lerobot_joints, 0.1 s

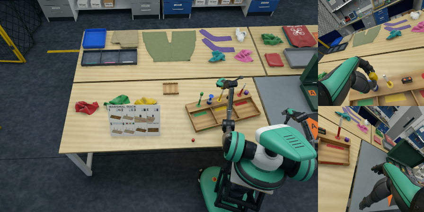R joints 50 37 -25 130 40 -114 45, 451 -168 256, 0 0 -100, 100 0 0, 96, tips 15 -12 123, 21 106 124, 4 106 125, -13 107 122, -28 104 102. L joints 56 0 12 100 -23 -110 24, 579 336 286, 15 -15 -98, -69 -72 0, 18, tips 15 -31 124, 23 -65 125, 6 -62 125, -10 -43 56, -22 -42 51. Torso joints 258. Base. Camera -625 506 1725, 51 16 -84, 30 -95 0
{"right_j1.pos": 49.8, "right_j2.pos": 36.8, "right_j3.pos": -24.7, "right_j4.pos": 130.3, "right_j5.pos": 40.0, "right_j6.pos": -113.9, "right_j7.pos": 44.6, "right_grip.pos": 100, "right_thumb_x.pos": 14.9, "right_thumb_y.pos": -12.0, "right_thumb_z.pos": 123.1, "right_index_x.pos": 21.1, "right_index_y.pos": 105.6, "right_index_z.pos": 124.2, "right_middle_x.pos": 3.9, "right_middle_y.pos": 106.2, "right_middle_z.pos": 125.3, "right_ring_x.pos": -12.5, "right_ring_y.pos": 106.7, "right_ring_z.pos": 121.6, "right_little_x.pos": -28.2, "right_little_y.pos": 104.4, "right_little_z.pos": 102.2, "left_j1.pos": 56.0, "left_j2.pos": 0.3, "left_j3.pos": 12.4, "left_j4.pos": 100.2, "left_j5.pos": -22.7, "left_j6.pos": -109.8, "left_j7.pos": 23.7, "left_grip.pos": 19, "left_thumb_x.pos": 15.2, "left_thumb_y.pos": -30.5, "left_thumb_z.pos": 123.9, "left_index_x.pos": 23.3, "left_index_y.pos": -64.6, "left_index_z.pos": 125.3, "left_middle_x.pos": 6.1, "left_middle_y.pos": -62.1, "left_middle_z.pos": 124.6, "left_ring_x.pos": -10.1, "left_ring_y.pos": -42.9, "left_ring_z.pos": 55.7, "left_little_x.pos": -21.9, "left_little_y.pos": -42.2, "left_little_z.pos": 50.9, "t1.pos": 258.4, "forward.pos": 0.0, "left.pos": 0.0, "turn_left.pos": 0.0}

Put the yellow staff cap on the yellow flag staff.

{"right_j1.pos": 49.8, "right_j2.pos": 36.9, "right_j3.pos": -24.6, "right_j4.pos": 130.4, "right_j5.pos": 40.1, "right_j6.pos": -113.9, "right_j7.pos": 44.6, "right_grip.pos": 100, "right_thumb_x.pos": 14.9, "right_thumb_y.pos": -11.9, "right_thumb_z.pos": 123.1, "right_index_x.pos": 21.1, "right_index_y.pos": 105.6, "right_index_z.pos": 124.3, "right_middle_x.pos": 3.9, "right_middle_y.pos": 106.2, "right_middle_z.pos": 125.3, "right_ring_x.pos": -12.6, "right_ring_y.pos": 106.7, "right_ring_z.pos": 121.6, "right_little_x.pos": -28.2, "right_little_y.pos": 104.3, "right_little_z.pos": 102.2, "left_j1.pos": 57.7, "left_j2.pos": -0.4, "left_j3.pos": 10.6, "left_j4.pos": 95.9, "left_j5.pos": -22.6, "left_j6.pos": -107.6, "left_j7.pos": 26.1, "left_grip.pos": 3, "left_thumb_x.pos": 16.2, "left_thumb_y.pos": -37.3, "left_thumb_z.pos": 121.8, "left_index_x.pos": 23.3, "left_index_y.pos": -59.8, "left_index_z.pos": 123.5, "left_middle_x.pos": 6.1, "left_middle_y.pos": -60.2, "left_middle_z.pos": 123.7, "left_ring_x.pos": -10.2, "left_ring_y.pos": -42.9, "left_ring_z.pos": 55.5, "left_little_x.pos": -21.5, "left_little_y.pos": -42.2, "left_little_z.pos": 51.1, "t1.pos": 258.5, "forward.pos": 0.0, "left.pos": -0.1, "turn_left.pos": 0.0}
